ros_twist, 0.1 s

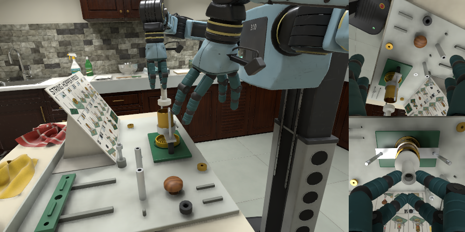R 424 -3 248, 0 0 -100, -17 99 0, 14, tips 19 -13 131, 19 18 131, -19 6 130, -19 -5 130. L 315 280 250, 13 -22 -97, 85 52 0, 112, tips 18 66 131, 19 -66 131, -19 -66 131, -19 66 131. Base. Camera 398 680 377, -3 -94 -34, -100 5 -4

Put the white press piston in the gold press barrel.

right_twist: {linear: {x: -0.002, y: -0.001, z: -0.019}, angular: {x: 0.03, y: -0.01, z: 0.00}}
right_gripper: {position: 0.001}
right_thumb: {thumb_x: 0.000, thumb_y: 0.000, thumb_z: 0.000}
right_index: {index_x: 0.000, index_y: 0.000, index_z: 0.000}
right_middle: {middle_x: 0.000, middle_y: 0.000, middle_z: 0.000}
right_ring: {ring_x: 0.000, ring_y: 0.000, ring_z: 0.000}
left_twist: {linear: {x: 0.000, y: 0.000, z: 0.000}, angular: {x: 0.00, y: 0.00, z: 0.00}}
left_gripper: {position: 0.112}
left_thumb: {thumb_x: 0.000, thumb_y: 0.000, thumb_z: 0.000}
left_index: {index_x: 0.000, index_y: 0.000, index_z: 0.000}
left_middle: {middle_x: 0.000, middle_y: 0.000, middle_z: 0.000}
left_ring: {ring_x: 0.000, ring_y: 0.000, ring_z: 0.000}
cmd_vel: {linear: {x: 0.000, y: 0.000}, angular: {z: 0.00}}
